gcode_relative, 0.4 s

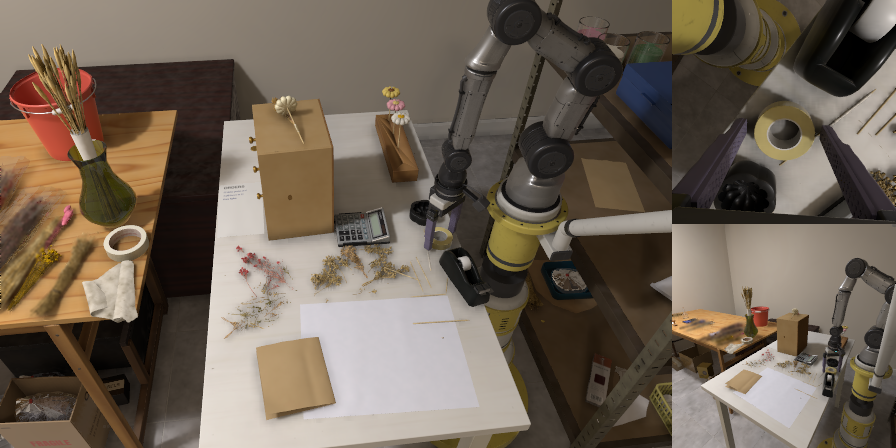R 178 -21 18, -1 0 -100, 82 57 0, 77. Camera 522 812 896, -8 -71 -70, -99 11 0

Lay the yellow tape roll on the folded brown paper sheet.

G91 G1 X-0.4 Y0.0 Z-0.2 A0.0 B-0.3 C0.0 S71.9
